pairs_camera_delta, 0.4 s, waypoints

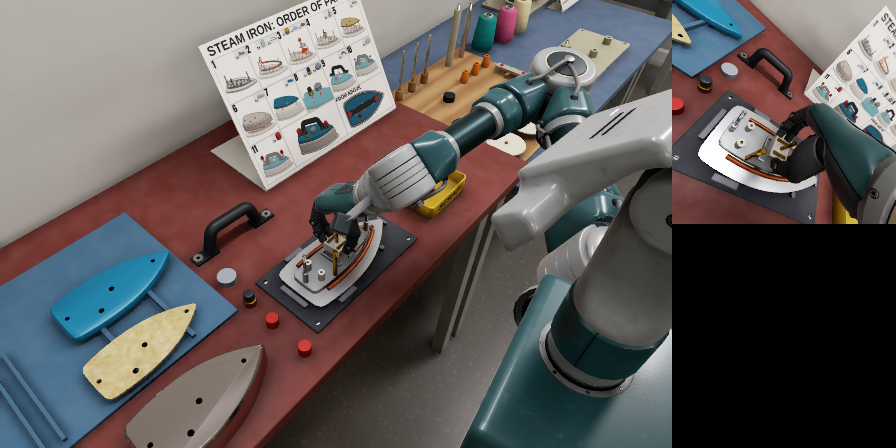R 0 28 860, -1 69 73, -74 -49 46, 31, tips 15 23 124, 24 69 125, 6 69 125, -10 42 56, -22 42 51. Base. Camera 707, 0 -69 -72

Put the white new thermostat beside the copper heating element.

position x=+0 y=+4 z=+4 rotation rx=+0.0 ry=+0.0 rz=+0.0 grip=-15 thumb thumb_x=+1 thumb_y=+16 thumb_z=-4 index index_x=-1 index_y=-7 index_z=-1 middle middle_x=+0 middle_y=-7 middle_z=-2 ring ring_x=+0 ring_y=+0 ring_z=+0 little little_x=+1 little_y=-1 little_z=+0 | base forward=+0 left=+0 turn_left=+0.0
